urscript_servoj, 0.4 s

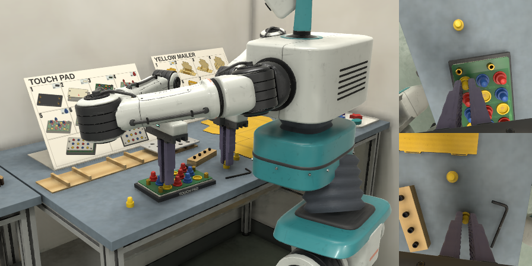R joints 96 22 -105 122 -92 76 22, 319 -51 845, 0 0 -100, -97 23 0, 12. L joints 78 58 -82 133 83 -93 -29, 328 209 869, 0 0 -100, 97 -23 0, 12. Torso joints 328. Base. Camera -446 1027 1354, 60 -74 -30, -78 -63 0
servoj([1.6760, 0.3895, -1.8387, 2.1213, -1.6065, 1.3261, 0.3817]) # right
rq_move(231) # right
servoj([1.3611, 1.0075, -1.4357, 2.3206, 1.4566, -1.6169, -0.5022]) # left
rq_move(231) # left
set_torso([0.328])
set_base([0.000, 0.000, 0.0000])

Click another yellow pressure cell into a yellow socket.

rq_move(255) # right
rq_move(209) # left
set_base([0.000, 0.000, 0.0003])
